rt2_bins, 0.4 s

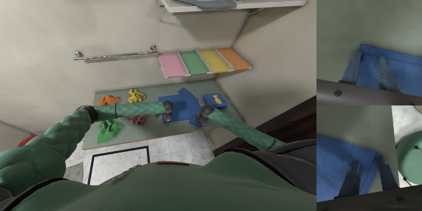R 465 -411 776, 0 -1 -100, -100 -2 0, 30. L 543 -144 777, 0 0 -100, 100 1 0, 29. Base. Head -9 54. Camera 132 -17 1603, 57 -8 -82, -15 -99 0

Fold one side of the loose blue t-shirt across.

0 128 128 126 128 128 128 186 128 128 125 128 128 129 189 128 128 128 128 128
